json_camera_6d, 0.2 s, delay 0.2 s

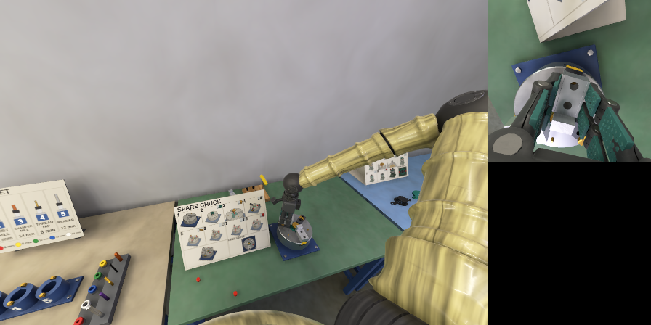R 205 276 811, -1 82 57, 27 -55 79, 33. Base. Camera 832, 0 -82 -57
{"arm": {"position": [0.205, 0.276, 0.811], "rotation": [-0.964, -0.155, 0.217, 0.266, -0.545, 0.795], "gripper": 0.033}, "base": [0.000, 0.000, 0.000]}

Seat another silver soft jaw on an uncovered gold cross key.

{"arm": {"position": [0.204, 0.284, 0.817], "rotation": [-0.964, -0.154, 0.217, 0.266, -0.546, 0.795], "gripper": 0.024}, "base": [0.000, 0.000, 0.000]}
